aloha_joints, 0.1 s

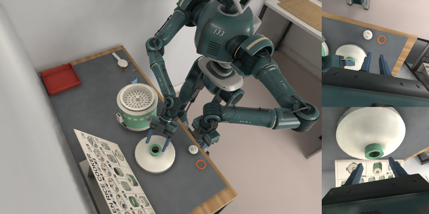R joints 73 -17 -100 59 40 -54 66, 522 232 90, 58 33 -75, -50 87 0, 74. L joints 100 78 -102 116 91 -87 38, 384 360 189, 0 0 -100, 0 100 0, 23. Torso joints 448. Base. Camera 806 659 1046, -35 -50 -79, -86 52 5
[1.744, 1.357, -1.787, 2.025, 1.580, -1.510, 0.660, 0.21, 1.275, -0.295, -1.753, 1.036, 0.699, -0.939, 1.152, 0.67, 0.448, 0.000, 0.000, 0.000]

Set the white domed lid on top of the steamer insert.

[1.744, 1.357, -1.787, 2.025, 1.580, -1.510, 0.660, 0.21, 1.266, -0.296, -1.756, 1.026, 0.691, -0.929, 1.154, 0.67, 0.449, 0.000, 0.000, 0.000]
